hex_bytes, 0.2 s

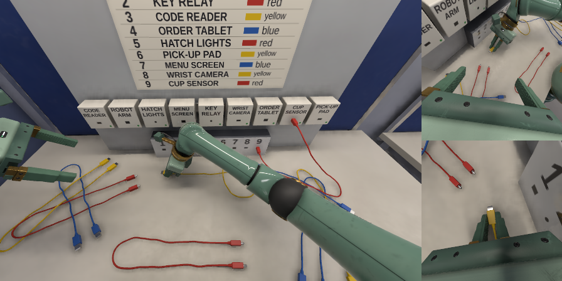R -157 486 338, -50 87 4, 7 0 100, 16. L -334 288 237, 55 77 32, 50 0 -87, 110. Base. Head -3 44. Camera 503, 0 70 72, 100 0 0

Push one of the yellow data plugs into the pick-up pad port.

800800800800800800FFF800800800800800800000800800800800800
